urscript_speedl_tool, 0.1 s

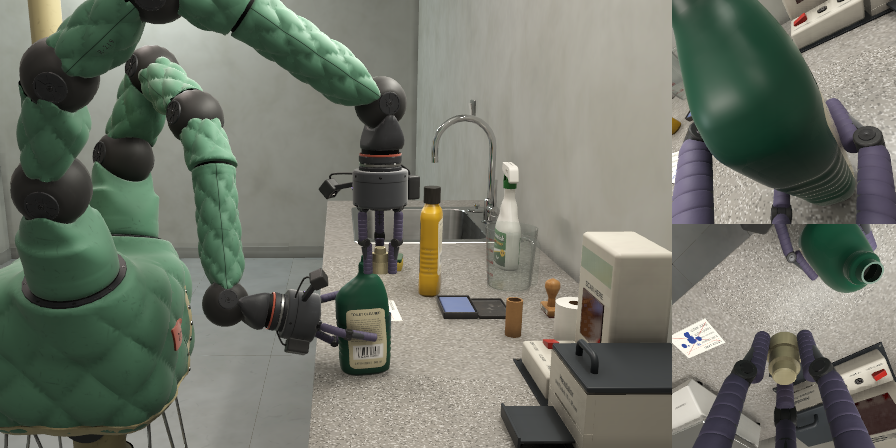R 66 292 1018, 1 100 -2, 3 2 100, 28. L 50 433 1117, 96 24 16, 16 2 -99, 75. Camera 507, 0 22 98, 100 1 0

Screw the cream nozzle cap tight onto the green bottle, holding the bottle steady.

speedl(in_tool([0.032, 0.180, -0.119, 0.07, 0.00, -0.33]), a=5) # right
rq_move(208) # right
speedl(in_tool([0.000, 0.000, 0.000, 0.00, 0.00, 0.00]), a=5) # left
rq_move(106) # left
